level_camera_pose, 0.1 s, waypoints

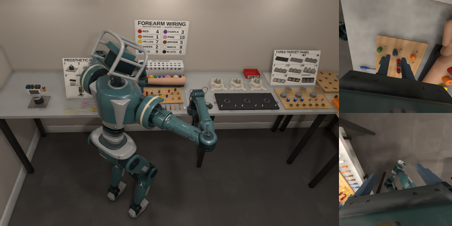R 212 1098 1043, 0 100 0, 15 0 -99, 110. L -132 1235 1473, 0 100 0, -4 0 100, 29. Base. Camera 2120, 4 71 71, 100 -6 0
R553775511500600500515500401110 L467809618500600500496500600029 B500500500

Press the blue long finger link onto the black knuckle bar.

R553775510 L467812618500600500496500600029
